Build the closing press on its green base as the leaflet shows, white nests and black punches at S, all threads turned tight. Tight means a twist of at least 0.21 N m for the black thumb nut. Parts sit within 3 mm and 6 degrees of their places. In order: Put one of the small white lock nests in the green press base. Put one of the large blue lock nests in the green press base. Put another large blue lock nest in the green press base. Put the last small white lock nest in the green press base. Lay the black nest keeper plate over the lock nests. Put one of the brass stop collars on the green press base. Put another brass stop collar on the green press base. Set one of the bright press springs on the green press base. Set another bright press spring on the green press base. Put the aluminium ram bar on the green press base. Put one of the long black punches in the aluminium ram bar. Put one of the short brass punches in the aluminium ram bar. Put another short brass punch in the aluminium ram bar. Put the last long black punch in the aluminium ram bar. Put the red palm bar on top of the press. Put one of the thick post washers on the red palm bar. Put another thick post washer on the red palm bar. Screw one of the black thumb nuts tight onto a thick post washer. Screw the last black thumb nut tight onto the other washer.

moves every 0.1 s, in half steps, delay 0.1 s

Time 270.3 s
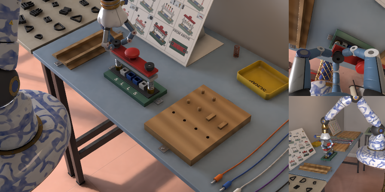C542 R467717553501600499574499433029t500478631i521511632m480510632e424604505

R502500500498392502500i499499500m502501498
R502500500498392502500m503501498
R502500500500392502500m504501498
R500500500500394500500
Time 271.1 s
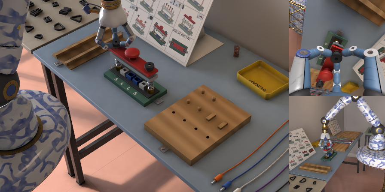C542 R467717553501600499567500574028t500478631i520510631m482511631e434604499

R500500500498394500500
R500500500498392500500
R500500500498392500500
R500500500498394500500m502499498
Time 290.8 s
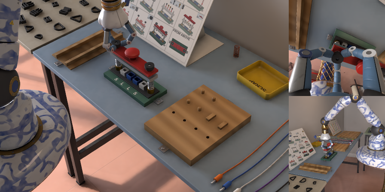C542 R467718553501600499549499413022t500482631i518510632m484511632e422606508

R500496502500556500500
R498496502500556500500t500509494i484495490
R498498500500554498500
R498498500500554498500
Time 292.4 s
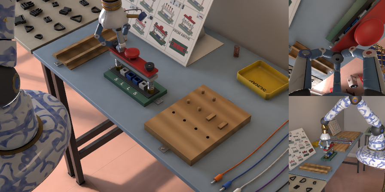C542 R468718553501600499441500419022t500482631i518510632m484510632e415609513

R500500500500500500500
hold
Ri483496490m516490488
hold
Rt500509495i485494491m515490489
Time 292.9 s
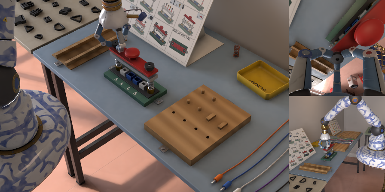C542 R468718553500600499441500419022t500482631i517511631m484510632e415609513

R498498500500498500500t500504498i492498496m508495495
R496496502500496500500t500499500i500499500m501500500
R496496502500496500500i501500500m500501500
R496498502500496500500t500499500i501501500m499501500
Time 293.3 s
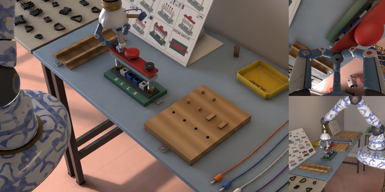C542 R468718553500600499442500418024t500481632i518511632m483510632e415608513

R498498500500472500500t500499499i500501499m498501499
R498498500500434500500t500498499i500501499
R500498498498408500500
R500500500498400500500i500500499
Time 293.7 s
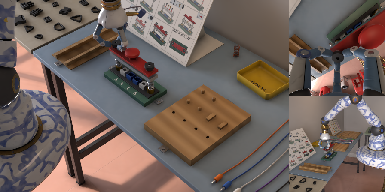C542 R467718554500600500462500407028t500479631i520513632m482511631e416607512

R500500500500398500500
R500500500500398500500
R500500500500400500500i499499499
R500498500498400500500t500499501i499499501m499500501
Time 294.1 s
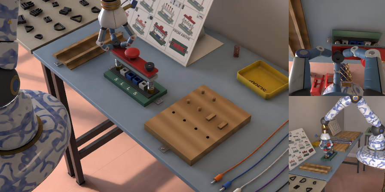C542 R467718554501600499543499410030t500478631i521513631m481512631e422605507

R502498498498400500500i499499501
R502500500500400502500
R500500500500400502500
R500498500500400500500
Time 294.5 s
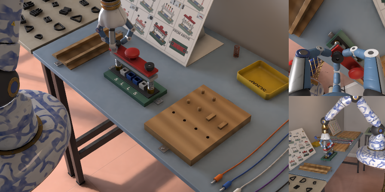C542 R467718553501600499589499454030t500477632i520512632m480512632e425605505

R500498500498400500500
R500500500498400500500m501501499
R500500500498400502500
R500500500498402502500t500500501m500501500
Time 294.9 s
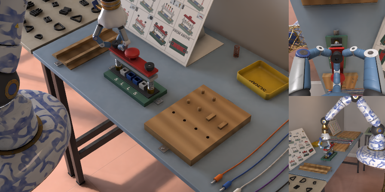C542 R467718553501600499594499534030t500477632i520512632m479512632e431604501

R500500500500426500500t500504500i496497500m500500501
R500500500500466500500t500505500
Rm500499500
R500500500500502500500t500503498i495497497m506496497
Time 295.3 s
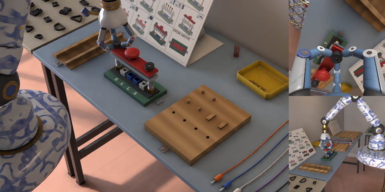C542 R467718553501600499571500570027t500479632i517510633m479513633e433604500

R500500500500526500500t500510493i486492489m516490489
R500500500500560500500t500517488i478487480m523486481
R500500500502560500500t500513492i482490486m518489487
R500498500502532500500t500512493i484491488m516490489
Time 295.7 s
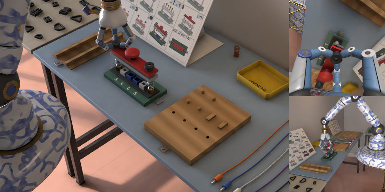C542 R467718553501600499584500554022t500481631i515509631m482511631e432604501

Rt500510494i486492490m514491490
Rm514491491
Ri487492491m513491491
Rt500509494
Rm512491491
R498496498i488493491m512491492
hold
Ri487493490m513491491
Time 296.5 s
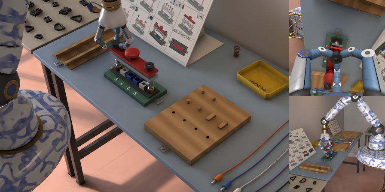C542 R467718554501600499591500542022t500481631i516509631m482511631e431604501

Rt500511493i485492489m515490489
Rt500512492i483490487m516489488
R498496500500506500500t500513492i483490486m517488487
R498496500500526500500
R498496498500544500500i483490487
R498496498500554500500t500512492m516488487
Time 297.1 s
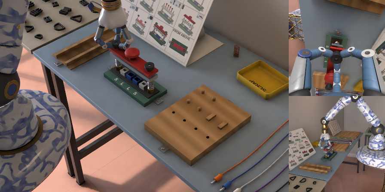C542 R467718554501600499594500535022t500481631i515509631m482511631e431604501

R498496498500556500500
R498496498502556498500
R498496500502556498500t500511492i484491487m515489488
R498496498500556500500
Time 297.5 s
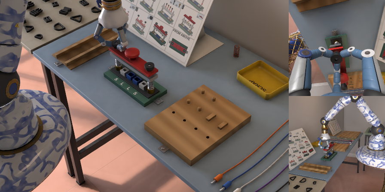C542 R468718554501600499600499497022t500482631i516509631m482511631e428604503

R496496498500556500500
R496496500500556500500
R496496500502556500500
R496496500502556498500
